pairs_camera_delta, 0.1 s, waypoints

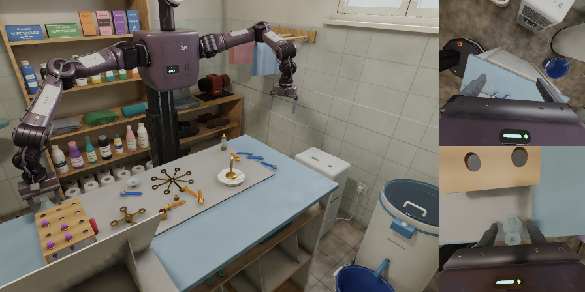R -612 218 940, -1 87 49, -79 29 -54, 64. L 324 -193 1357, -1 87 49, 85 27 -45, 110. Base. Camera 1521, 1 -87 -49

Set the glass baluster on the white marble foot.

R: position x=+0 y=+3 z=+1 rotation rx=-0.1 ry=+0.0 rz=-0.1 | L: position x=+0 y=-1 z=+0 rotation rx=-0.1 ry=-0.1 rz=+0.1 | base forward=+0 left=-1 turn_left=+0.0
